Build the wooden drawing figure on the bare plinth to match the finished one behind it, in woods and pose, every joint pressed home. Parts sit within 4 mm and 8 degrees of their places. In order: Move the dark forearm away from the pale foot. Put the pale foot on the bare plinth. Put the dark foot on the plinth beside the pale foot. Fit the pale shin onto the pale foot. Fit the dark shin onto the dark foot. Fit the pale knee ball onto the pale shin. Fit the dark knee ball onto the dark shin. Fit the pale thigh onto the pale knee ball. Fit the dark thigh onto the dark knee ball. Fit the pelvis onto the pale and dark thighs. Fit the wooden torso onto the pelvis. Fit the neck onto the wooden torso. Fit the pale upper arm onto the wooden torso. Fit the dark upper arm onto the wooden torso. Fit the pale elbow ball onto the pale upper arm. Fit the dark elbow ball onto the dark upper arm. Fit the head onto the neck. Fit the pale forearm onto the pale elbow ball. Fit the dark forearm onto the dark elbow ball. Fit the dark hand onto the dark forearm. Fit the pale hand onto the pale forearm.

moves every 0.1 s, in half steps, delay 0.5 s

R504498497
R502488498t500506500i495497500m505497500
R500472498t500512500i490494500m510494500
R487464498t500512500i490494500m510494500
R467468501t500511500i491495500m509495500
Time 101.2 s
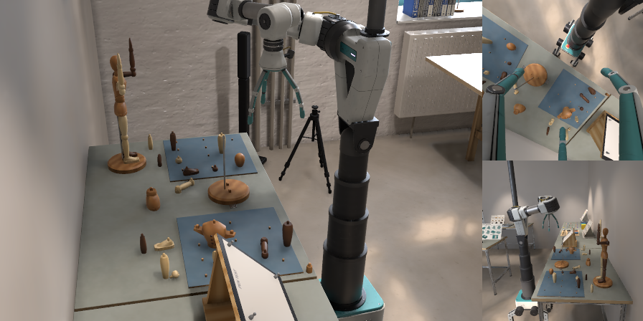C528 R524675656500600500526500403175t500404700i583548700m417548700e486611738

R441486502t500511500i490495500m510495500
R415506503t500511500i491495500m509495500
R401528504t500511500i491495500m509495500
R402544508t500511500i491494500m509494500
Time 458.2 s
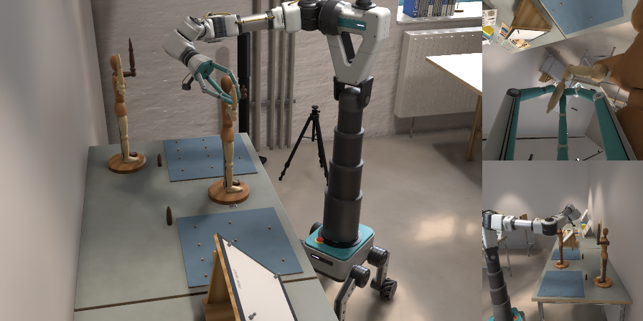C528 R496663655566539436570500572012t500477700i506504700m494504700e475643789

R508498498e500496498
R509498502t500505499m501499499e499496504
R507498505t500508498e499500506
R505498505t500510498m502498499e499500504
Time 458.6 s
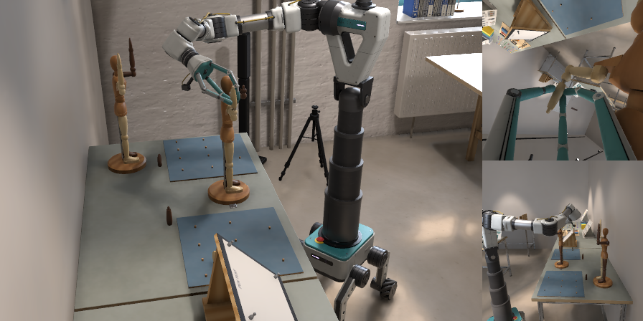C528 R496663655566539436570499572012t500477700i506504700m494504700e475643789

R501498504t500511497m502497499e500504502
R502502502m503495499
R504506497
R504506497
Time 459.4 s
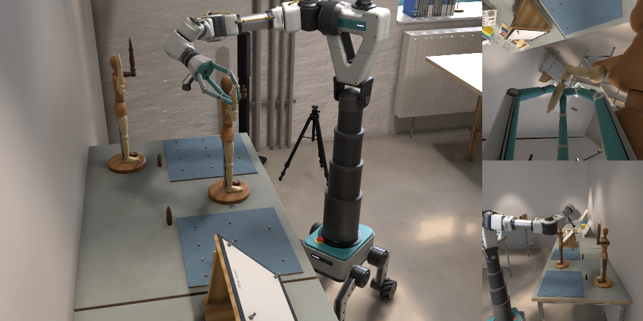C528 R496664655566539436570500572012t500476700i506503700m495504700e475642789

hold
hold
hold
hold
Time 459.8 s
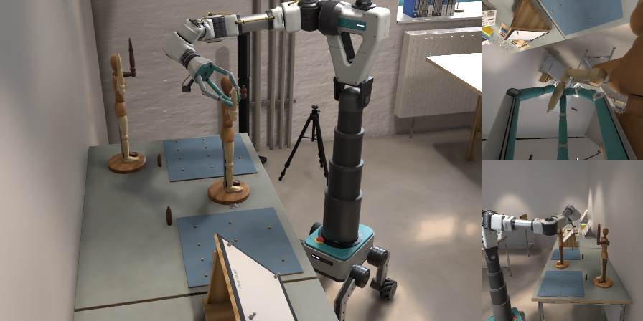C528 R496665655566539436570500572012t500476700i506504700m494504700e475643789

hold
Rt500494500i505503500m495503500
Rt500495499i504502499m496502499
Rt500495499i504502499
R504500501t500493500i503502500m498501500
Ri501501501
R504498501
Rt500499500m499500500
Rt500501500
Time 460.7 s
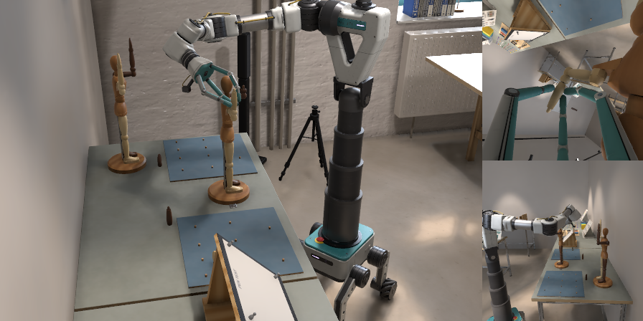C528 R496665654566539436570500572019t500472700i509505699m491506700e475643789

hold
hold
R497492507
R490486512
R482478520
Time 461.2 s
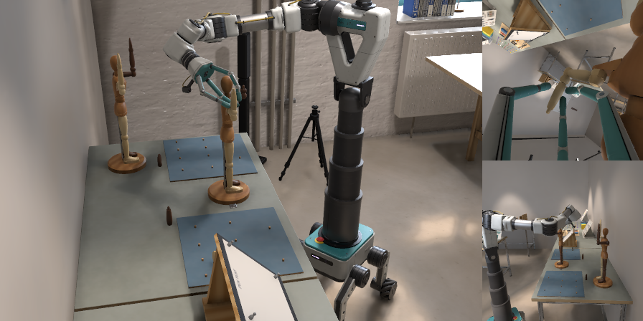C528 R496665654566539436570500572026t500466700i511507700m489507699e475643789

R475472528
R468458535
R463446540
R462434543e496470519
R462432543
R467434537
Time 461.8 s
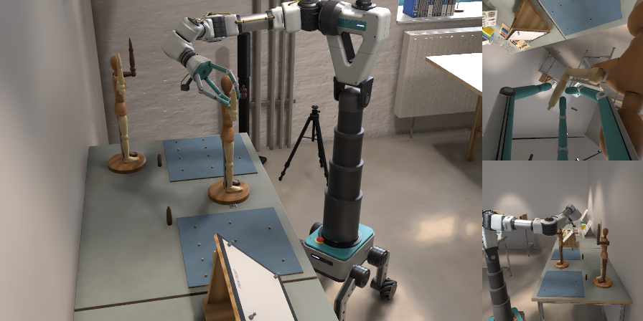C528 R494663657566539436570500572026t500467700i511507700m489507699e475642791

R475442530
R485460517
hold
hold
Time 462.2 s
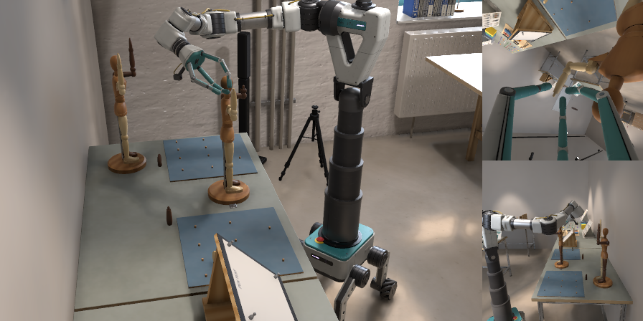C528 R487654663566539436570500571026t500467700i511507700m489507699e474638795

hold
R500512498520500510500
R495524497541500520500
R485528497557502527500e513436432
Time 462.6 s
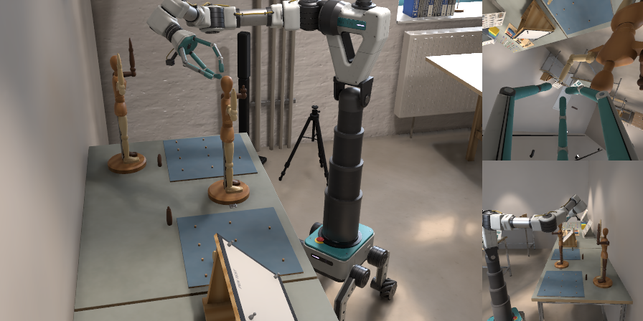C528 R482645668566539436570500572026t500467700i511507700m489507699e474635796

R478524500562506532500
R466510511560512535500
R459496521559518537500
R451482528557522539500
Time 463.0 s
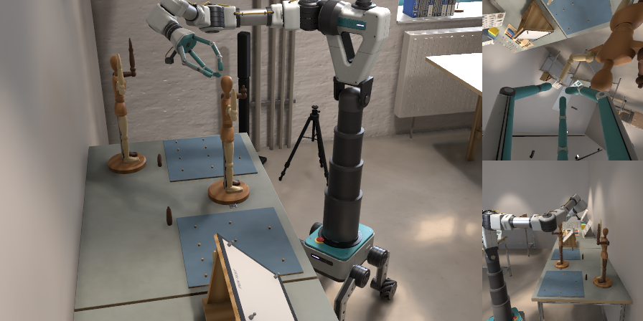C528 R482646668566542437570498572026t500467700i511507700m489507699e474634795

R446470534555526542500e531422443
R442454538552530543500e534420448
R444440544548532543500e537420454
R447430550543534542500
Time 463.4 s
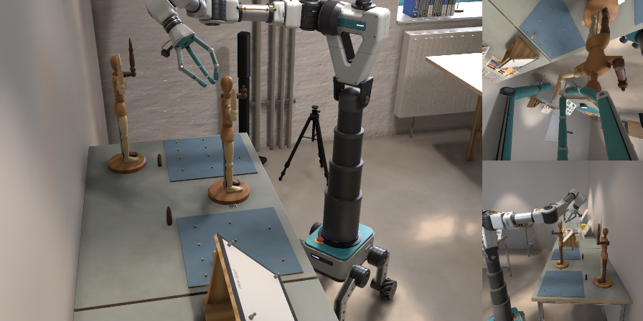C528 R477653669555571455573486567026t500467700i511507700m489507699e476623783

R453426548539534539500
R463434540531530532500e537442470
R476446531521522524500e531448479
R488466519511514516500
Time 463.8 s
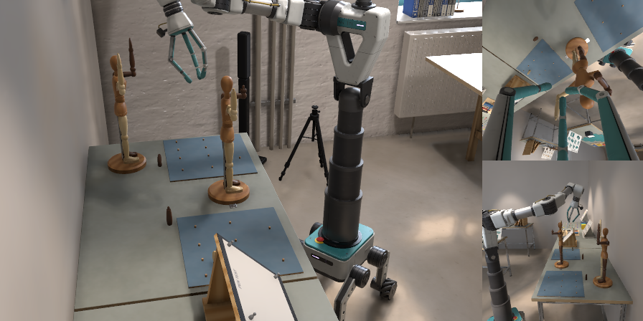C528 R465650676531592476585484550026t500467700i511507700m489507699e481610774

hold
hold
hold
hold
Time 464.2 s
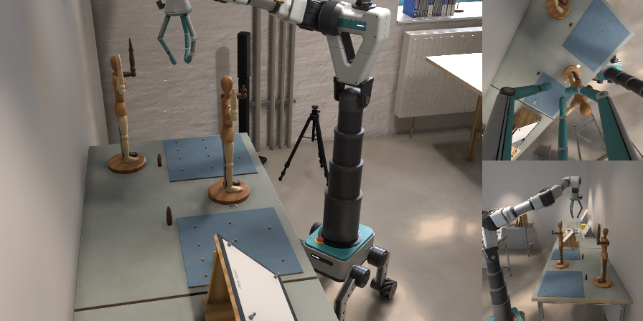C528 R455639685507600495595495530026t500467700i511507700m489507699e487598768

hold
hold
hold
R505498503
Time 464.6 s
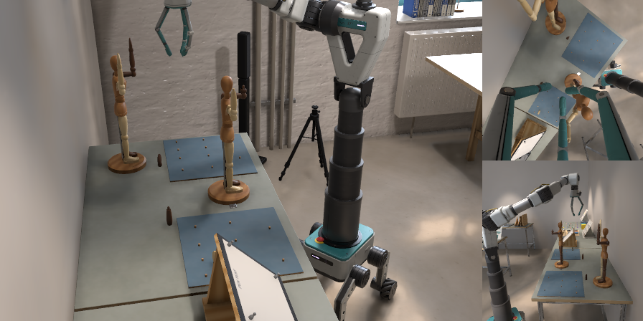C528 R452635688500600500597500523026t500467700i511507700m489507699e489594767

hold
hold
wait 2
R504486501t500506500i508504500m492504500
R504478499t500511500
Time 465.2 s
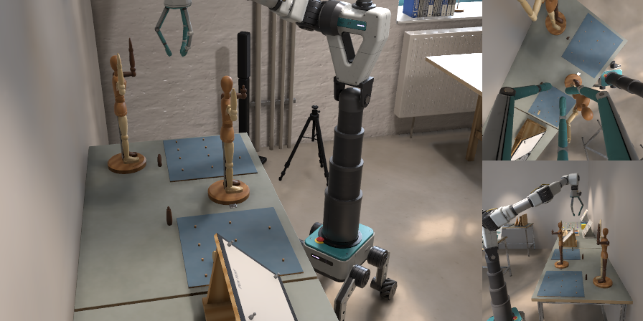C528 R452636688500600500597500524026t500467700i511507700m489507699e489594768

R505490497500502500500t500502499i502501498m498501499
R504512491502504500500t500502498i491495497m508495497
R503536487502508500500t500501500i501501500m499500500
R500546482502510500500t500510499i495497498m506497498
R503536487500508500500t500518496i485492494m515492494
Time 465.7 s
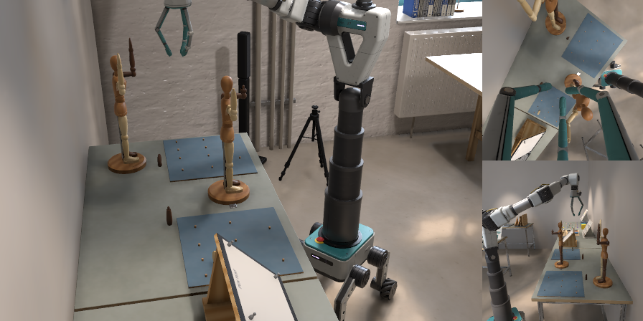C528 R452635688500600500597500524030t500471700i515509700m485509699e489593767

R505518493t500521493i477487490m523487490
Rt500494503i511506504m489506504
Rt500487505
hold
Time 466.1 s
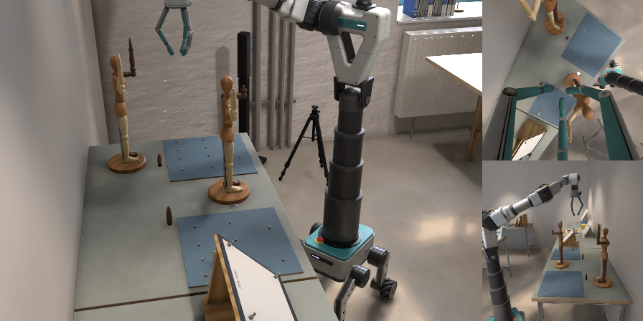C528 R452636687500600501598500522023t500474698i512507698m487507698e490594765

hold
Ri501501500 B503498500
B511493500
B522486500
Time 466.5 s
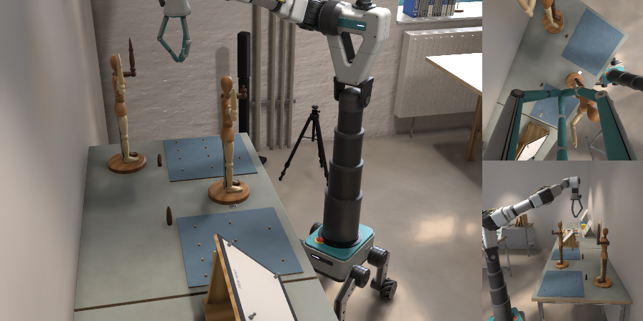C528 R452641685500600501598499518011t500485698i510505697m490505697e489597765

B533479500
B542474500
B549470501
B552469501
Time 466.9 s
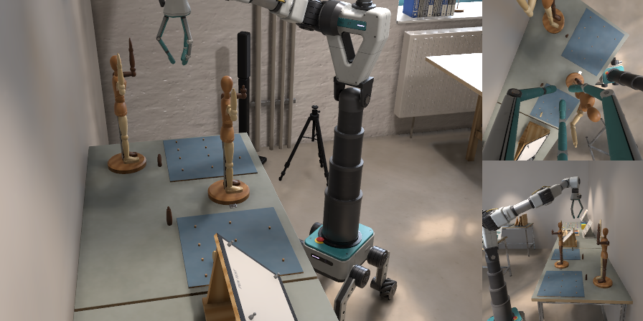C528 R451641685500600501598500518030t500478700i519510700m482510700e487597764

B551469501
B548472500
B542475500
B533481501
